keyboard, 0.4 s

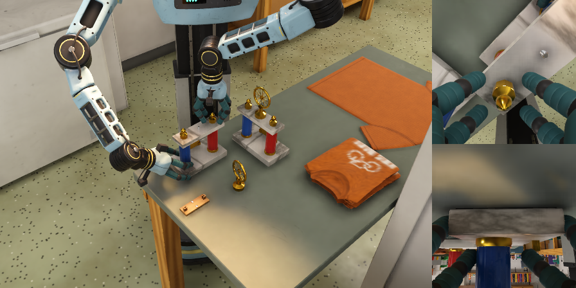R -111 954 962, 60 62 51, -64 0 77, 90, tips 19 -51 131, 19 56 130, -19 25 131, -19 -34 132. L -11 825 1035, 0 100 0, -100 0 9, 32, tips 18 24 131, 19 -24 131, -19 -24 131, -19 24 131. Base. Camera 985, 0 67 74, 100 0 0

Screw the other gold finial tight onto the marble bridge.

R> x14 thumb 0 -8 0 index 0 12 0 middle 0 12 0 ring 0 -11 -1 L> q45 x1
